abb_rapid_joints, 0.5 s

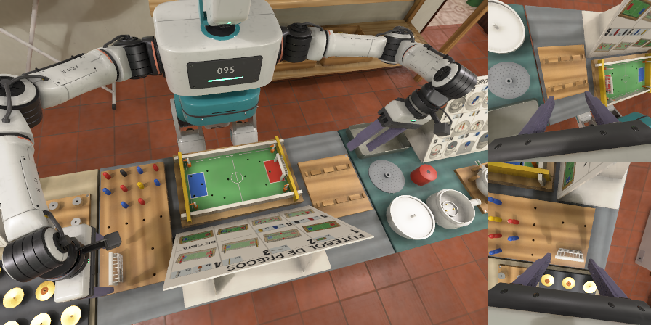R joints 118 43 -123 66 -66 87 107, 557 -371 70, -1 0 -100, 100 -1 -1, 93. L joints 99 78 -74 100 115 -105 30, 391 363 139, 0 -34 -94, 0 -94 34, 76. Torso joints 252. Base. Camera 672 -116 747, -43 18 -89, 23 97 8
T_ROB_R: MoveAbsJ [118.0,42.7,-123.4,66.1,-66.0,86.8,107.1], vmax, fine, tool0;
T_ROB_R: g_MoveTo 92.9;
T_ROB_L: MoveAbsJ [99.2,77.9,-73.8,99.6,115.2,-105.3,30.0], vmax, fine, tool0;
T_ROB_L: g_MoveTo 76.4;
Set_torso [252.4];
Set_base [0.0,0.0,0.0];

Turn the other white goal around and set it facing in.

T_ROB_R: MoveAbsJ [114.9,43.9,-123.9,68.7,-67.7,82.3,108.1], vmax, fine, tool0;
